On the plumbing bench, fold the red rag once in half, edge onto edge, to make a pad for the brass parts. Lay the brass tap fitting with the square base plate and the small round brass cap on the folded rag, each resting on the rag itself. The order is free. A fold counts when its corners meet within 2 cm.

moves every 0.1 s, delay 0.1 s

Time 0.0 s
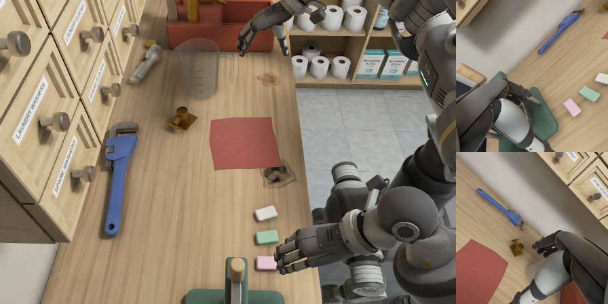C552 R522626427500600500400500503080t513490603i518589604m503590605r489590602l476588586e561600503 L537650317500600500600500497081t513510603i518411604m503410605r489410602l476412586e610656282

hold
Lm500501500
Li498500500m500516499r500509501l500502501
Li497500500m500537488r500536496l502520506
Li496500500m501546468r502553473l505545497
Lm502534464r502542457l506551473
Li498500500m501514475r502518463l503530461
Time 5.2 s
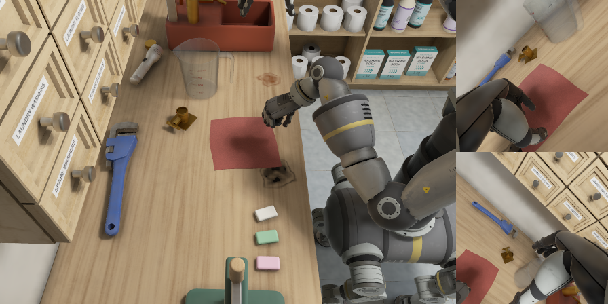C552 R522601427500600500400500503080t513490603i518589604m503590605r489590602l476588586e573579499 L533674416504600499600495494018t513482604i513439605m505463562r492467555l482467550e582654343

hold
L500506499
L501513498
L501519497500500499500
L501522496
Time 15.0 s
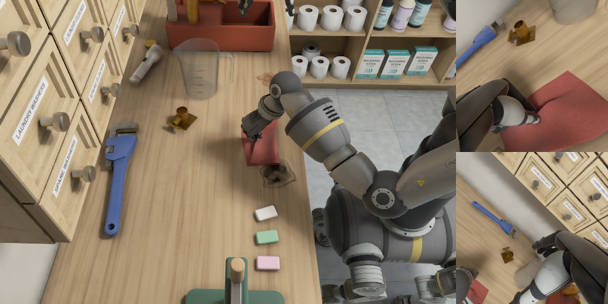C552 R522601427500600500400500503080t513490603i518589604m503590605r489590602l476588586e573579499 L523685415528596509596472503000t512461605i513454606m505462554r491464547l482465543e580653350

L495495500500494500500
L494495499500492500500
L493498499500492500500
L493502500500493500500
L494505500500495500500
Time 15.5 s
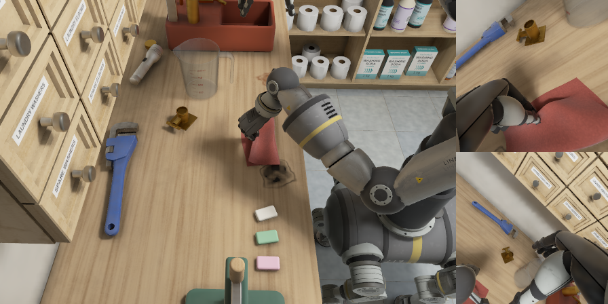C552 R522601427500600500400500503080t513490603i518589604m503590605r489590602l476588586e573579499 L520683415526596512595472514000t512461605i513454606m505462554r491464547l482465543e579653352

L496506500
L498504500
hold
hold
L499500500
Lt503481492i504520491r500500501l500500501
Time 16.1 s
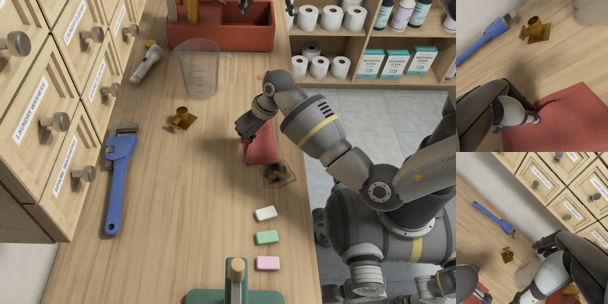C552 R522601427500600500400500503080t513490603i518589604m503590605r489590602l476588586e573579499 L518685415526596514594472518000t512461605i513454606m505462554r491464547l482465543e579653353

L498498500t501502499i501502498m500502503r500500503
L497498500t500521500i499485499m500501507r501502507l500501504
L496498500t501525500i499481499m500501504r500501504l501502506
L497497500500500501500t501524499i499481499m500500502e496496498
L498493500500500503500t500511499i499491500m500500502r500500502
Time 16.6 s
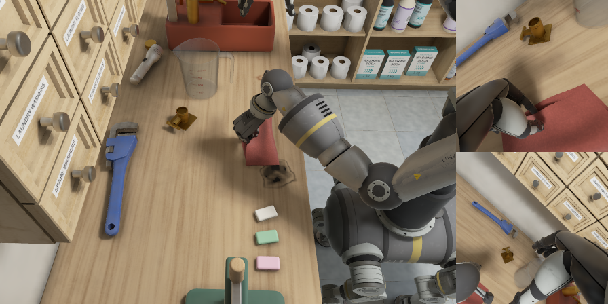C552 R522601427500600500400500503080t513490603i518589604m503590605r489590602l476588586e573579499 L517685415526596513594472518011t512477605i513442605m505463559r492466553l482467547e579652354

L499488499500500506500i500498500m500500503r500501503l500500501
L501480500500500511500m500500503r500500502l500500501
L502474500499500514500t500499500r500500501
L502474500499500514500
L501478500500500512500
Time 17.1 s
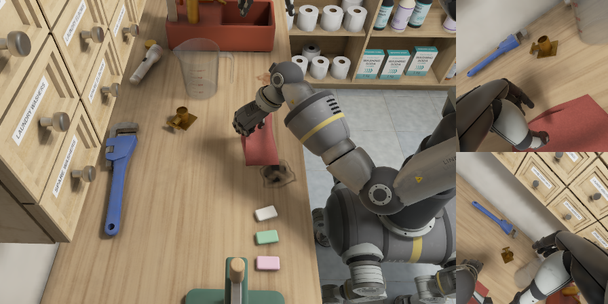C552 R522601427500600500400500503080t513490603i518589604m503590605r489590602l476588586e573579499 L516676415511599513597487518026t513488604i513434605m505464562r491466555l482467550e578651350

L501488500
L500496500500500502500
hold
L500500500
R499502500t500502501i500498501m500498500r500498500l500499501 L501500498
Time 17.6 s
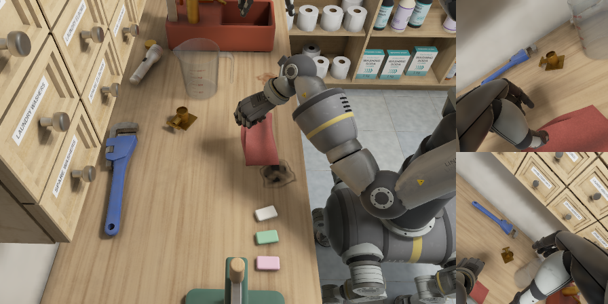C552 R522601427500600500400500503080t513490603i518589604m503590605r489590602l476588586e573579499 L516670415500599513598498518025t513487604i513434605m505464562r492466555l482467550e579651348

R493510501t500505501i500495501m500495500r500495500l500496502 L502496489500503500500
R486521502t500508501i500492501m500492500r500492500l500494503 L503492477499507501500
R479531502t500509500i500491500m500490500r500491500l500493503 L504488464499511502500
R474538502t500510500i500491500m500489500r500490500l500495503 L505486457498514503500e509492450
R472542502t500503500i500500499m500499500r500494500l501495502 L506484453498515503500
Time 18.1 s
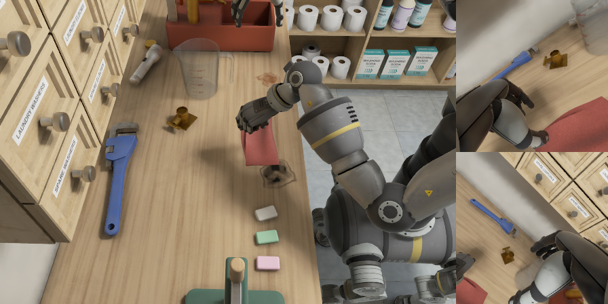C552 R516609428500600500400500503070t513498605i518580605m503581605r490581602l476582589e572583498 L517667406499599512600500509025t513487604i513434605m505464562r492466555l482467550e580651339

R471543503t500513500i500493500m500496500r500494500l501494502 L507484452498516503500
R471544504t500502500i500498500m500498500r500499500 L507484451498516502500
R471543503t500502500i500495500m500495500r500497500 L507483451498515502500
R471543503t500510499i500494500 L506483452499515503500
R471543504t501525496i500487499m500494499 L506484452499516503500
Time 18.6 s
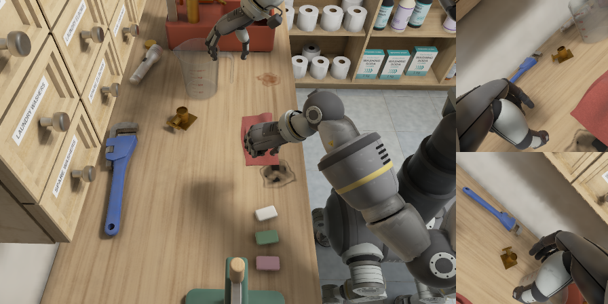C552 R501632430500600500400500503054t513507605i518573605m503574605r490574602l477574592e569595495 L521658380497600508598505480025t513487604i513434605m505464562r492466555l482467550e589643311

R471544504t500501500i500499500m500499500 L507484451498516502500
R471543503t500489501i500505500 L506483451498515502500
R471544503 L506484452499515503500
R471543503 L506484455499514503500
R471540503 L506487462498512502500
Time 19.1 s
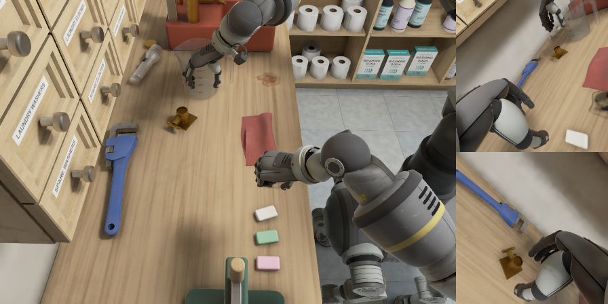C552 R485656431500600500400500503049t513510605i518570605m503572605r490572602l477574592e566606486 L524650354493600507588509453025t513487604i513434605m505464562r492466555l482467550e604629289

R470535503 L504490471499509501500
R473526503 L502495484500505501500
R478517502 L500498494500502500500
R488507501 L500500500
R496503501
